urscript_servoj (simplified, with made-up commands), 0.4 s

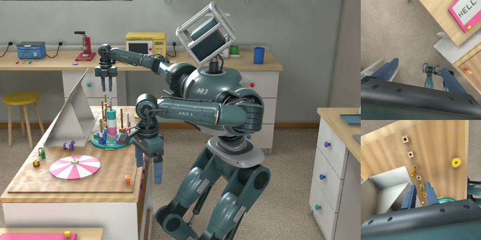R joints 97 105 -82 70 -94 104 -92, 215 -715 169, 2 4 -100, -83 56 1, 24. L joints 121 52 -110 82 108 -98 27, 500 344 255, 0 0 -100, 0 -100 0, 110. Torso joints 302. Base. Camera 1003 1372 887, -47 -80 -38, -86 51 0
right: servoj([1.7002, 1.8388, -1.4368, 1.2181, -1.6468, 1.8077, -1.5989])
right: rq_move(200)
left: servoj([2.1154, 0.9150, -1.9223, 1.4293, 1.8784, -1.7056, 0.4772])
left: rq_move(0)
set_torso([0.302])
set_base([0.000, 0.000, 0.0000])

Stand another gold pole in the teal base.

right: servoj([1.6633, 1.7804, -1.4312, 1.0878, -1.7009, 1.7642, -1.7295])
set_base([0.000, 0.000, -0.0001])
